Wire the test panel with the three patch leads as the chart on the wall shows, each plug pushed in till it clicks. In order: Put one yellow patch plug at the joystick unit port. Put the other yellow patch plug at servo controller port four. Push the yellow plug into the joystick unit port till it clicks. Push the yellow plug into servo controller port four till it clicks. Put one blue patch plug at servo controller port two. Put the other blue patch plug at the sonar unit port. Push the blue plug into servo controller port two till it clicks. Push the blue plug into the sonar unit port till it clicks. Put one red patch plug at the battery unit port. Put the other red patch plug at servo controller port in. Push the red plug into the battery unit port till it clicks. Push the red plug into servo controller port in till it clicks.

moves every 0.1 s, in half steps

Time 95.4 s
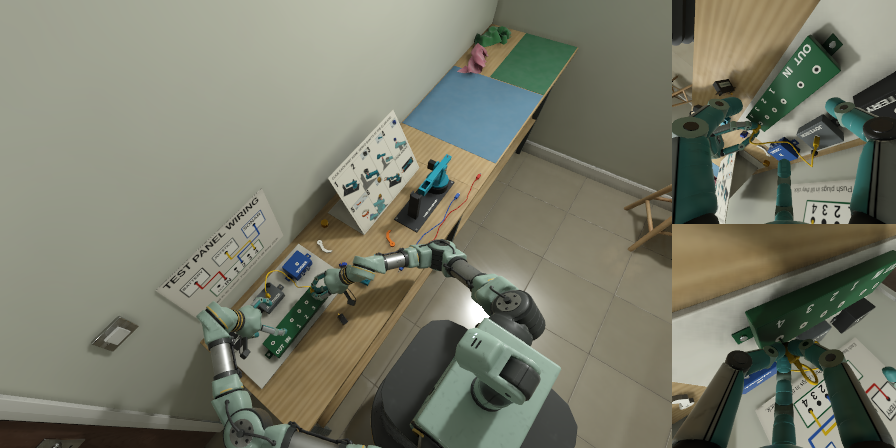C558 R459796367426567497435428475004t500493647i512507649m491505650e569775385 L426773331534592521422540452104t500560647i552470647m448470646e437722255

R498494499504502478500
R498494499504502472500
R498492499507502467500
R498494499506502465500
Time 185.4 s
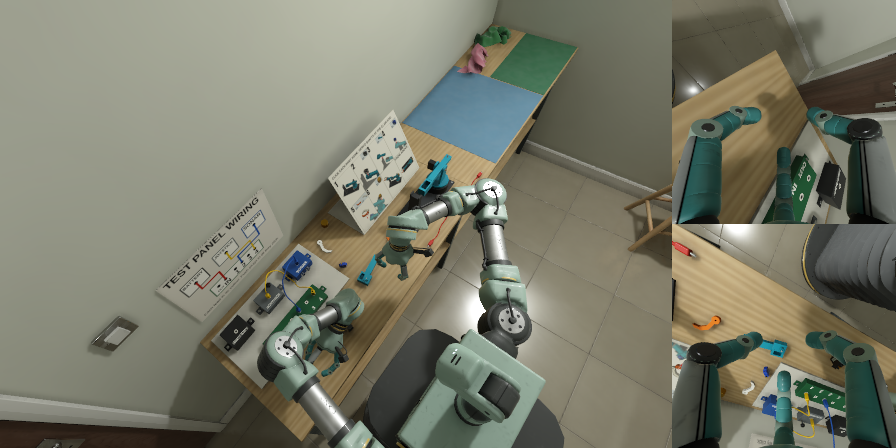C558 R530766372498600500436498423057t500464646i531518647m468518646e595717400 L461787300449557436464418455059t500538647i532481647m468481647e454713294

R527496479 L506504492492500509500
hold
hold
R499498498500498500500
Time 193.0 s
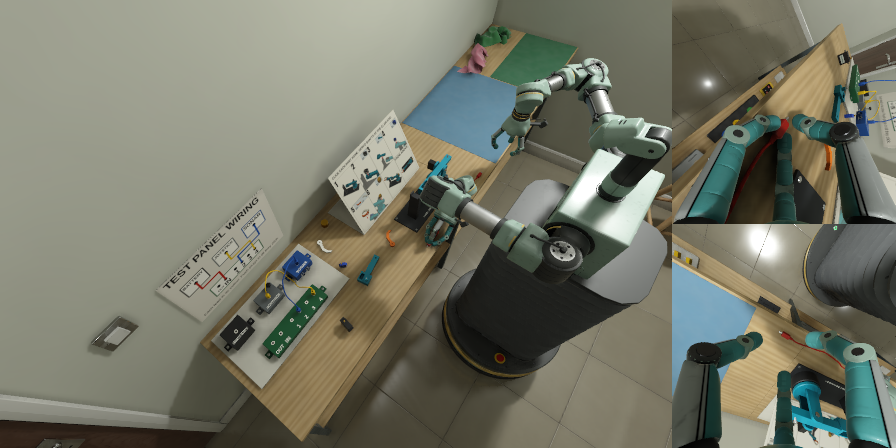C558 R646766494500600500439500421057t500464646i531518647m468518646e709717524 L569807417446552434467415459014t500516647i512494649m486493649e565729416

Lt500488500
Lt500494499
hold
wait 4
R496498495505500496500t500508500i492495500m507496500 L501490498
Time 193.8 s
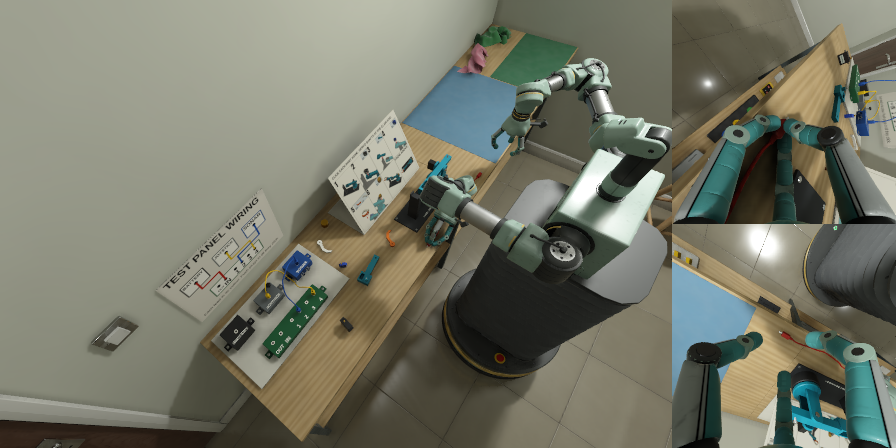C558 R646766494500600500439500421057t500464646i531518647m468518646e709717524 L569807417446552434467415459009t500508647i512494649m486493649e565729416

R492502494510500493500t500512500i489493500m510494500 L502482501501502498500
R487506491517500487500t500512500i489493500m510494500 L504476505510502491500
R483510491522500483500t500503499i495497498m504498499 L504478507519502486500
R479510487523500480500t500512495i484491492m515491493 L504478507525500480500
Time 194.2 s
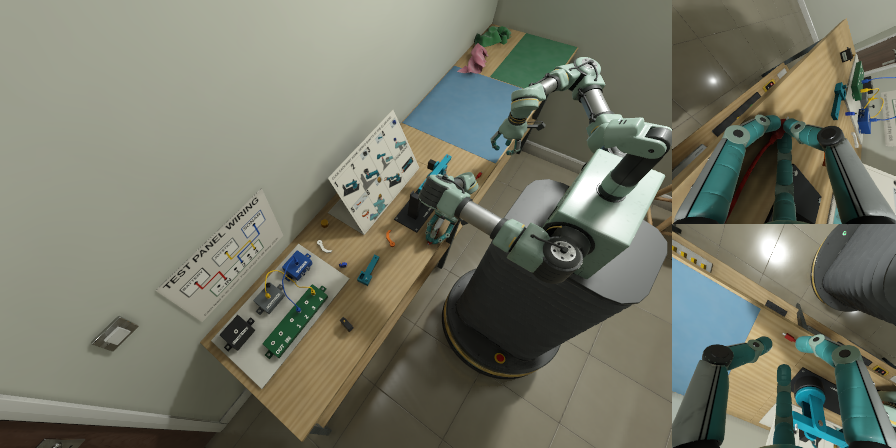C558 R644767494506599509439511422032t500476646i520512647m478513646e700714525 L570804418448558437463419455009t500508647i512494649m486493649e563726414

R478512488525502480500t500502499i497498499m502499499 L506480506527500479500
R478516488525502480500t500510497i488493495m512493495 L506480506527500477500
R478522488525502480500t500496503i506504504m496502504 L506482505527500477500
R475524487525500480500t500503500i496498499m505497499 L504482505527500477500
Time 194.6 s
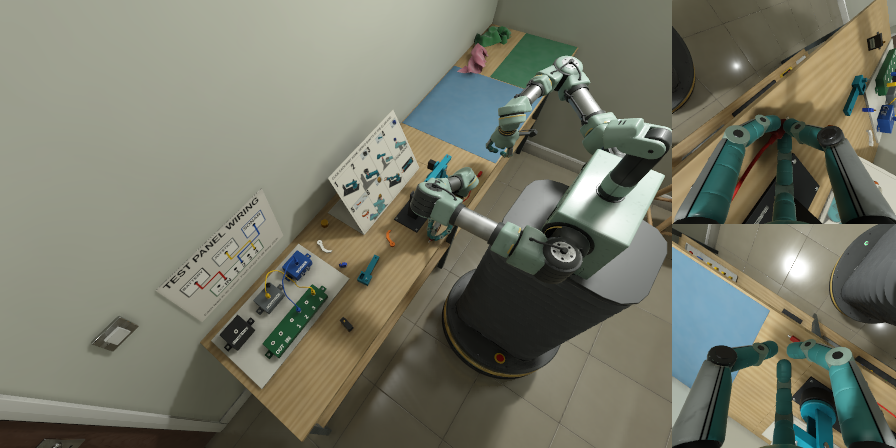C558 R641770493519595524441531426013t500483644i511506643m487508643e683711523 L571801420457574448453433443009t500508647i512494649m486493649e555723405

R473528485525500480500t500495503i508505504m494504504 L504482505528500477500
R469528487526500482500e395486465 L504484507528498477500
R471528486526502482500m495503502 L504486505528496477500
R471528488524502482500t500498500e403488456 L504488505527496477500
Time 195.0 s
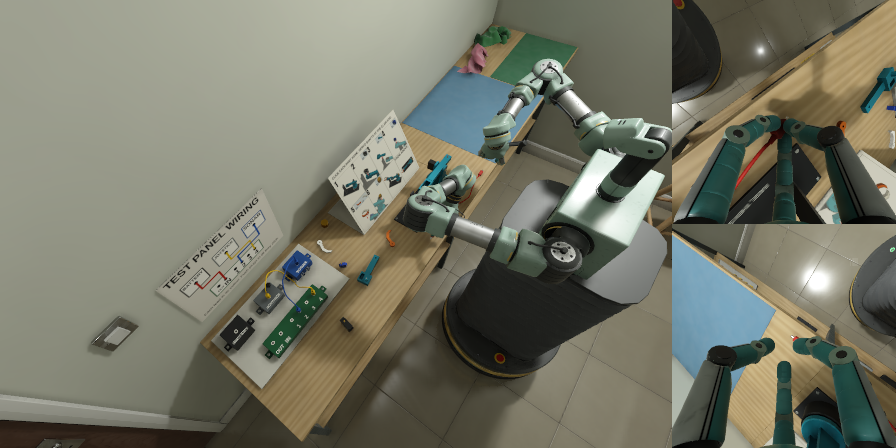C558 R636775491529588537445547431025t500479647i517510646m482511646e665709517 L572799422467586461446449433009t500508647i512494649m486493649e548723393

R473530487523502480500 L506488506527498479500
R474532489522500483500e412494450 L506488506527498479500
R476534489520500483500 L506488506529498479500
R478534490519502486500 L506490505528496477500
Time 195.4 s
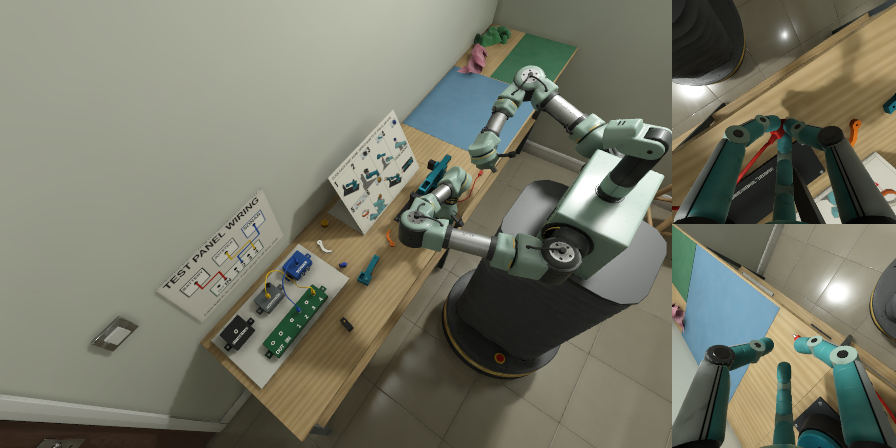C558 R631782490540577550451564440028t500478646i519511647m481511646e649708509 L573797424481596478441471425009t500508647i512494649m486493649e543726382

R482536489519502486500 L506490505528498477500
R485538492517502487500 L506492505529498479500
R488540493517500487500 L506494505529498479500
R488542493515500487500 L506494505529498479500
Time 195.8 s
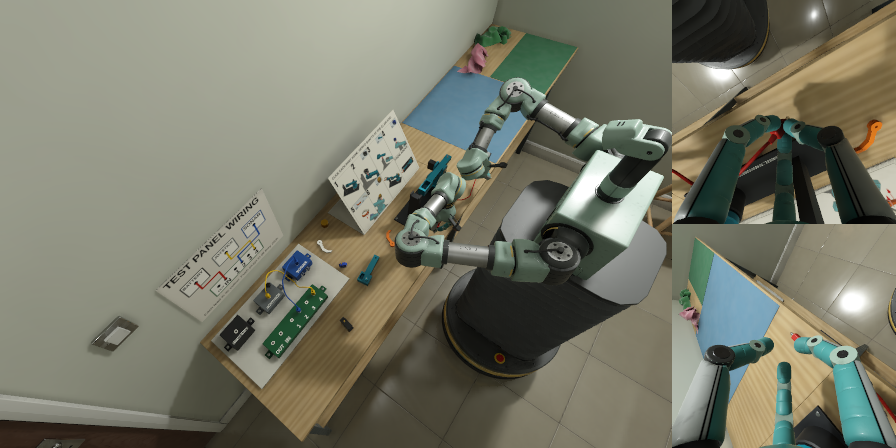C558 R628788489548567557457574449028t500478646i519511647m481511646e638713501 L574796425495600495440493420009t500508647i512494649m486493649e540732369

R488542493515500487500 L504494505527498479500
R488540495514502490500 L504494505527498479500
R490538495514502490500 L504496505527496479500
R493532496512500492500 L506496505524496482500
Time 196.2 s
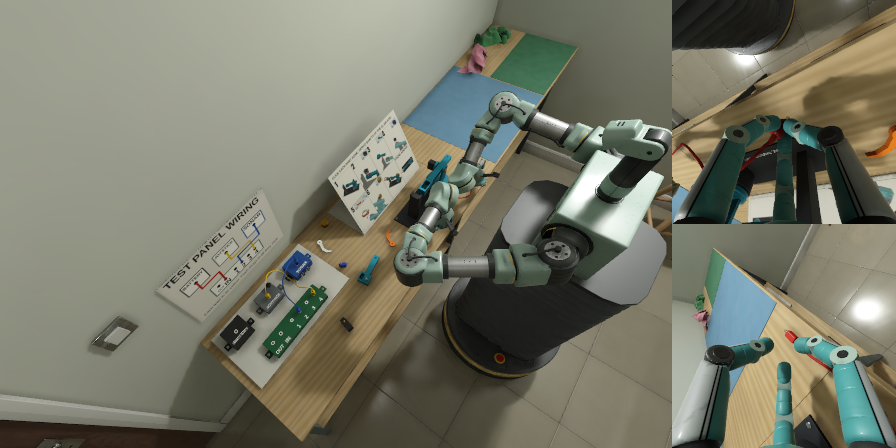C558 R625796488553558562462582456028t500478646i519511647m481511646e631720494 L574796427508599513442515420009t500508647i512494649m486493649e539738357

R494524495510500493500 L505496503519498486500
R498512499
L502498501505500496500
hold
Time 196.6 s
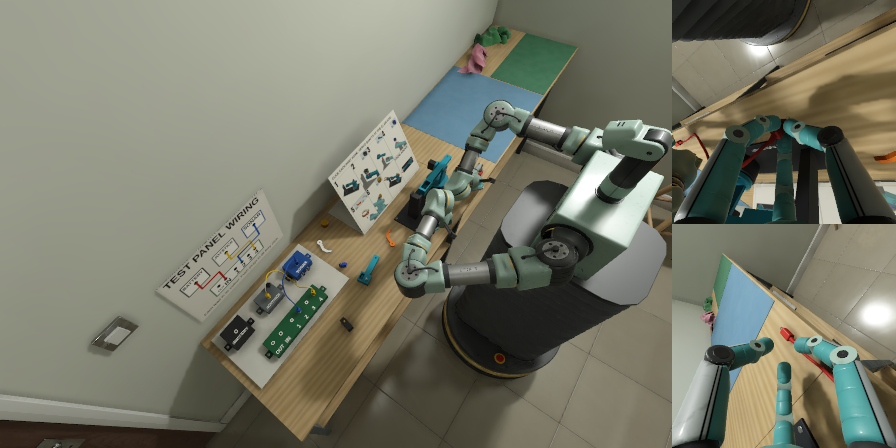C558 R624799487555553565465585460028t500478646i519511647m481511646e627723490 L575796427514597521443525422009t500508647i512494649m486493649e539741351

hold
R502498499
hold
hold
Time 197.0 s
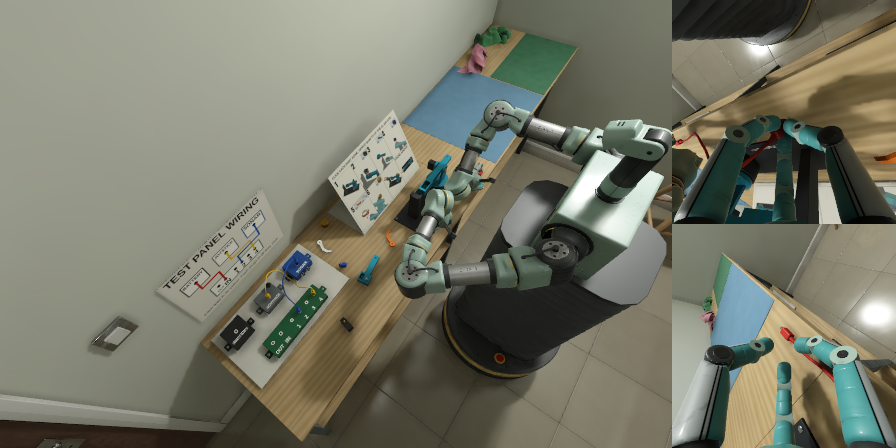C558 R624799487555553565465585460028t500478646i519511647m481511646e627723490 L575796428515597521444526421009t500508647i512494649m486493649e539742351

R502498501 L504496501
R502500501
L505496503
R502498501
hold
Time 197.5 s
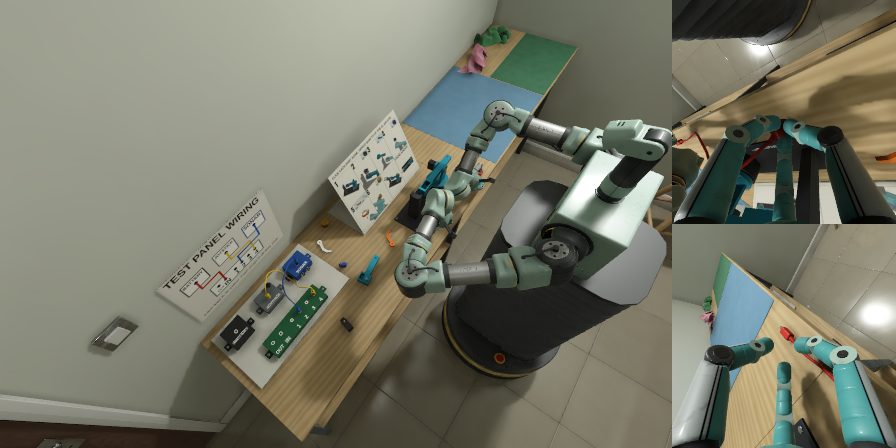C558 R624799488555553565465585460028t500478646i519511647m481511646e627723490 L575796428515597521444526421009t500508647i512494649m486493649e539742351

hold
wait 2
R506500505500498500500
R509502510
R515506514500496500500
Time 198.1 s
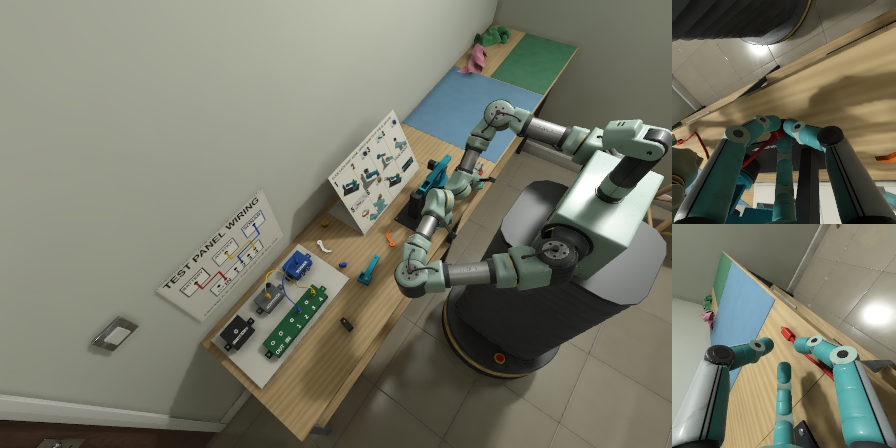C558 R624800489554553565466585460028t500478646i519511647m481511646e628723491 L575796428515597521444526421009t500508647i512494649m486493649e539742351

R520508517500496500500
R521510521500496500500
R522510523500496500500
R520512523500496500500
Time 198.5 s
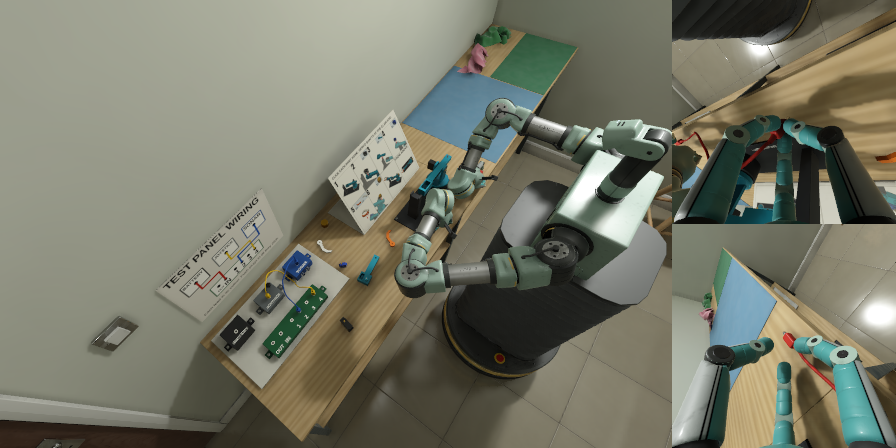C558 R627802492553553566467585459028t500478646i519511647m481511646e630724493 L575796428515597521444526421009t500508647i512494649m486493649e539742351

R520512523500496500500
R519516521
R518518518
R514516512
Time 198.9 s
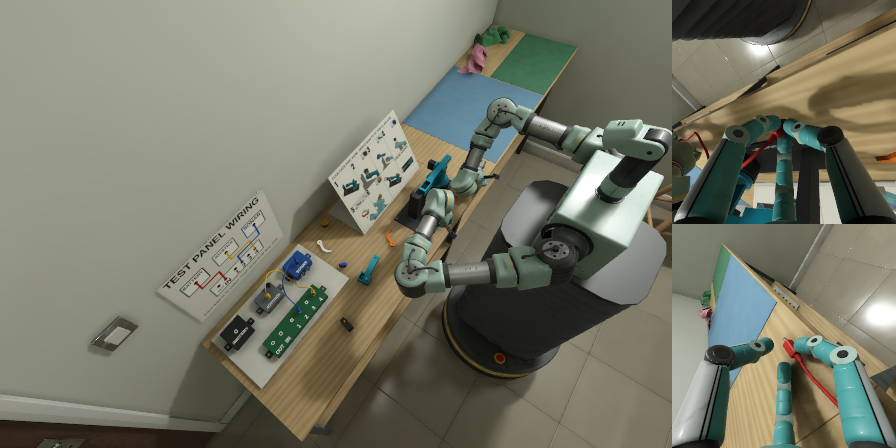C558 R630805496552553567468585458028t500478646i519511647m481511646e632726496 L575796428515597521444526421009t500508647i512494649m486493649e539742351

R511512509
R508506506
hold
hold
hold
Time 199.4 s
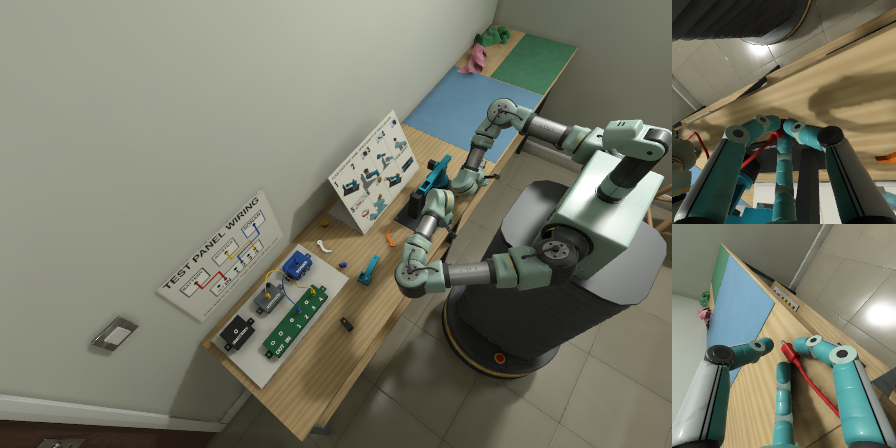C558 R631806497552553567467585458027t500478646i519510646m481510646e633727497 L575796428515597521444526421009t500508647i512494649m486493649e539742351

R504500501
Ri501502500
R506500500
Rm499502500
Rm499502501
Ri502503501
Rm500503501
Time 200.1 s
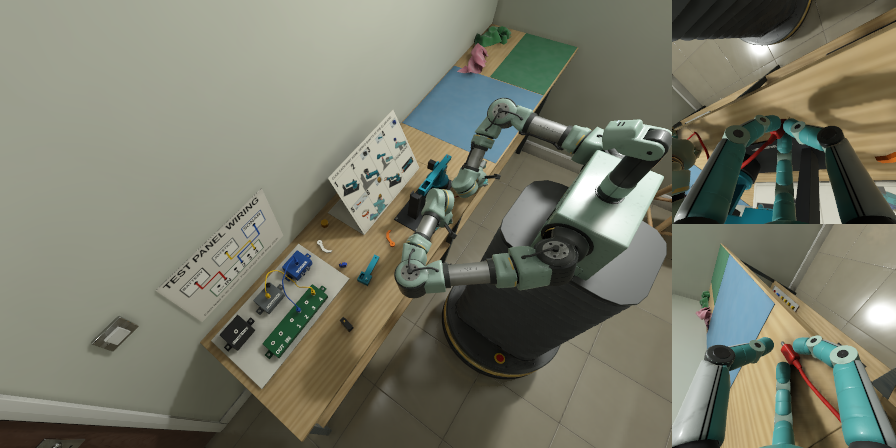C558 R632806497552553567467585459027t500478646i518510646m481510646e634727497 L575796428515597521444526421009t500508647i512494649m486493649e539742351

Ri492496501m509496500
Rm508497501
hold
Rm503499500
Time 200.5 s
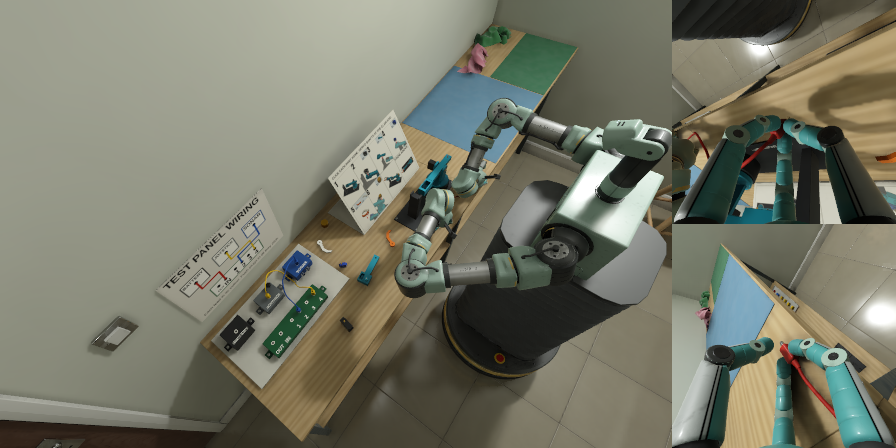C558 R632807497552553567468585458019t500478646i513507648m486507648e634727497 L575796428515597521444526421009t500508647i512494649m486493649e539742351

Ri496499499m505499499 L504498499
Rm506499499
Rm506498499
Rm506498499
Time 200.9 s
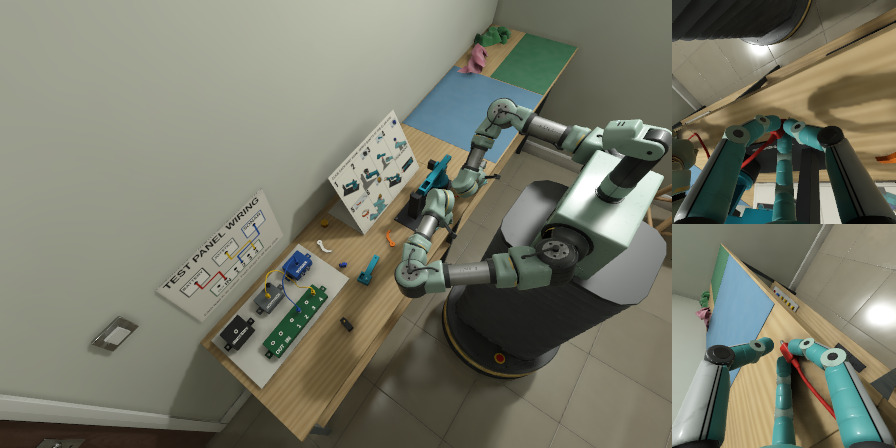C558 R632807497552553567468585458018t500478646i513507648m488507649e634727497 L575796428515597521444526421009t500508647i512494649m486493649e539742351

hold
Rm505499499
hold
hold
